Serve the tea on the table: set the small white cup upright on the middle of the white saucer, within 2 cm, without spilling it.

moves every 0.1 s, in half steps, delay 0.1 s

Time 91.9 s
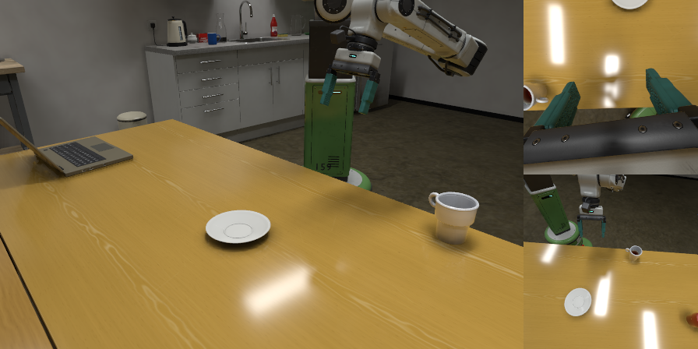C523 R546556482472593476425494566094e633532527

hold
R502500500502496502500e492512500
R505502497509488502500e485534499
R511506496518476506500e473552500
R515512493529462510500e476548503
R520516490537450519500e483540518
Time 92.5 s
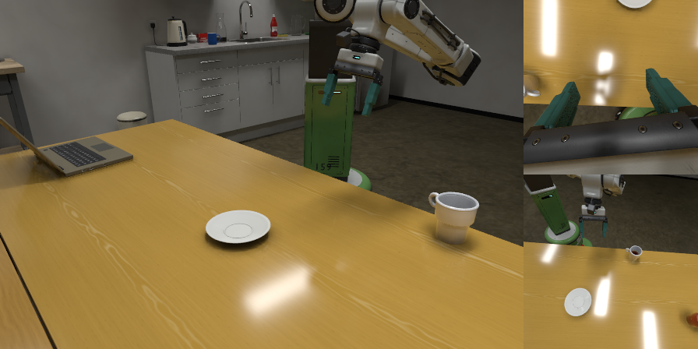C523 R548557481471594481418486555094e630538527

R526518486539444528500e486542538
R529520482536442535500e482556559
R528522478529442541500
R527524474516446544500
R528524469501450543500
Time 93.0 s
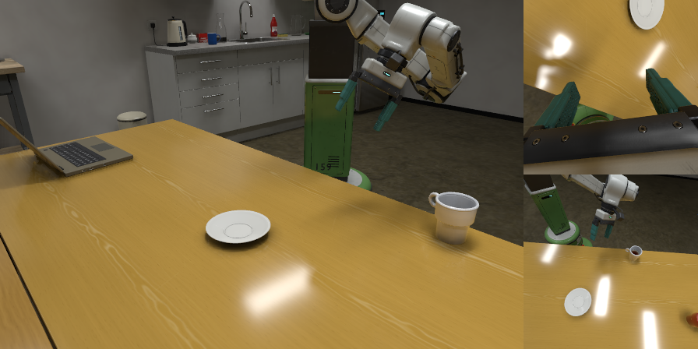C523 R555562476450586490414449500094e625552539

R532526467488454537500
R536528466476458530500
R538530465467460517500
R538528465462462506500
R540528465459464492500e422536574
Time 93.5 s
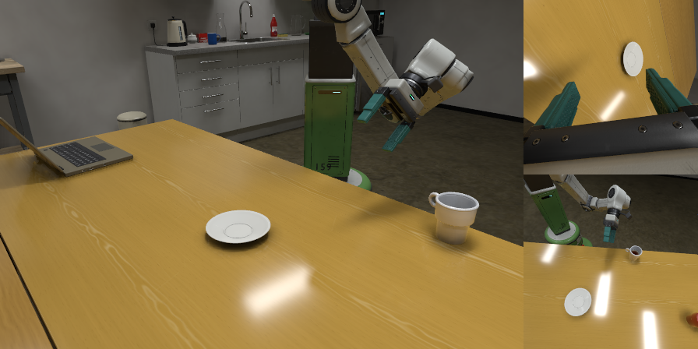C523 R563570467439564454436426482094e605573563

R544530466461466482500e442518572
R545532470465468471500e450510564
R543530472470468464500e465502557
R542530475477468458500e502484549
R542532477486468452500e528476533
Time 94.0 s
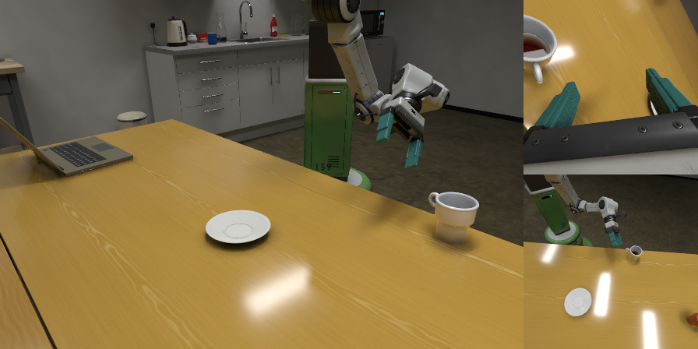C523 R575578459471553420425436484094e589578581

R541532479493468450500e512490510
R541532481499468449500
R541532483506470452500
R541530483515470454500
R538526486520472459500
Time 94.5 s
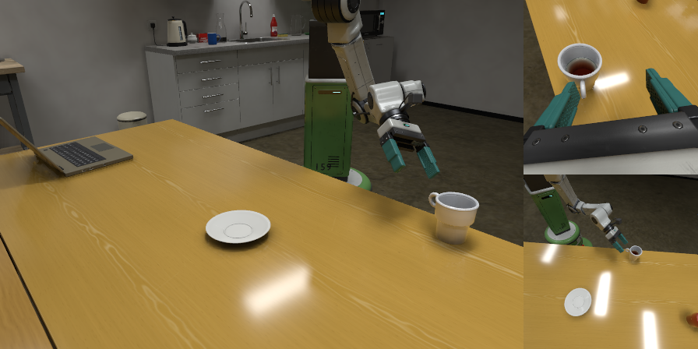C523 R585587453518554417411473463094e587578582

R528524490520476469500
R522518495518482478500
R514512497514488487500
R508506498507494494500
hold
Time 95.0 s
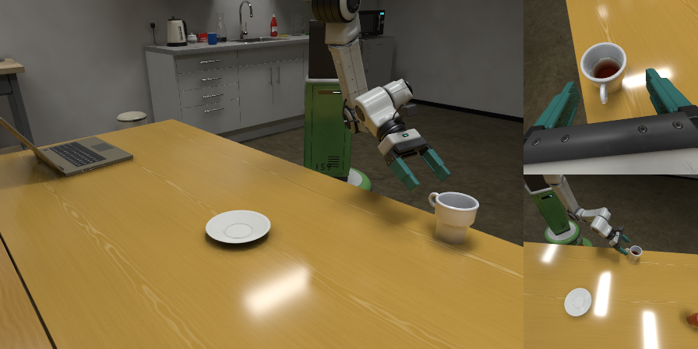C523 R592591451543557430415499447094e578584572

hold
R500502500
R509508496
R520516490
R533532471
R539546455
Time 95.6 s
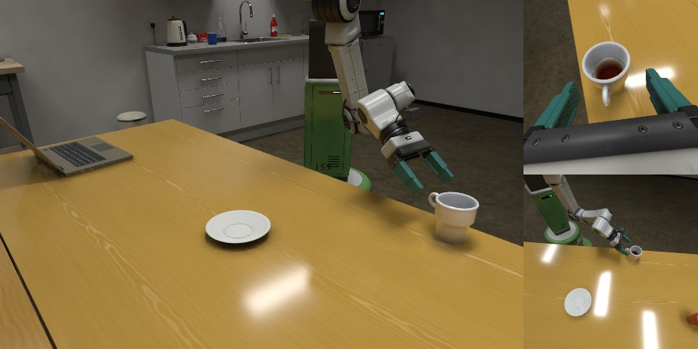C523 R594593450543558431415500447094e578585571

R535548452
R530542457
R520530469
R512518481
hold
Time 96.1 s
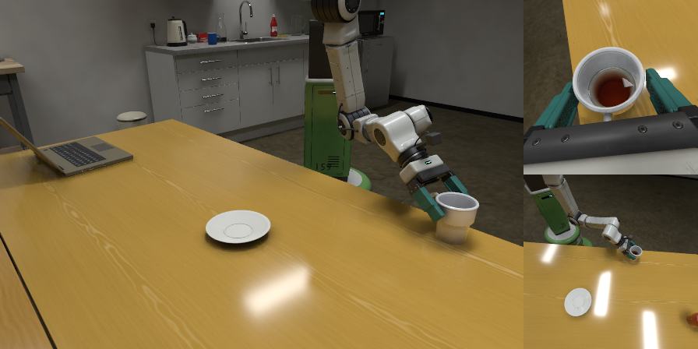C523 R602604439543558431415500447094e572587562

R502502498
hold
R500500500500500500460
R500498500500500500460
R500498500500500500460
R500500500500500500460
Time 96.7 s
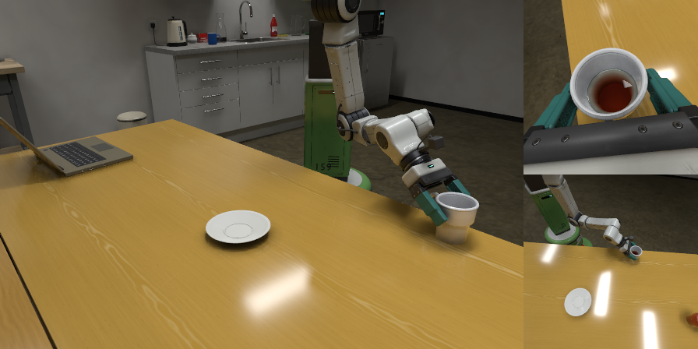C523 R603605438543558431415500447092e571587561

R500500500500500500460
R500500500500500500490
R498500500500500500490
R498500500500500500490
hold
